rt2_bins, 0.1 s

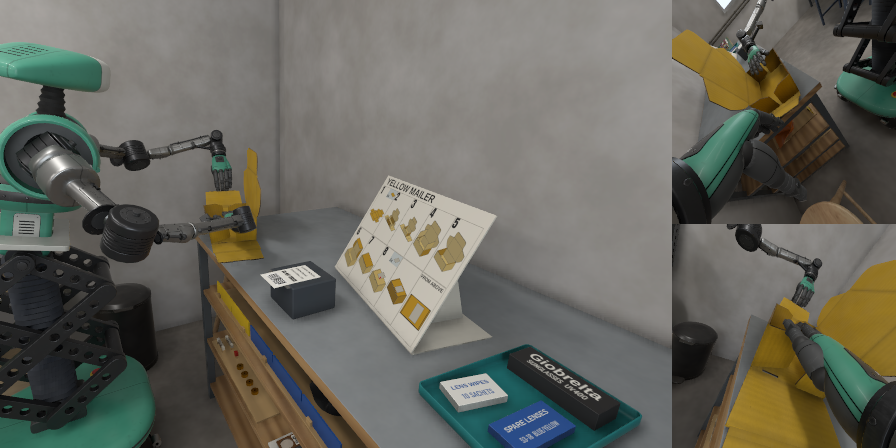R 496 -136 794, -1 49 -87, 26 84 47, 30, tips 56 104 74, 27 143 96, 5 153 102, -18 145 98, -40 124 85. L 599 270 877, 0 0 -100, 19 98 0, 96, tips 15 12 123, 21 -105 124, 4 -103 126, -12 -106 121, -27 -102 104. Base. Camera 113 -1310 1224, 54 79 -29, 83 -56 4

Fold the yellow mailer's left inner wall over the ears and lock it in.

0 128 128 128 128 128 128 175 128 128 128 128 128 128 128 128 128 128 128 128 128 126 130 127 123 133 126 128 128 0 128 128 128 128 128 128 128 128 128 128 128 128 128 128 128 128 128 128
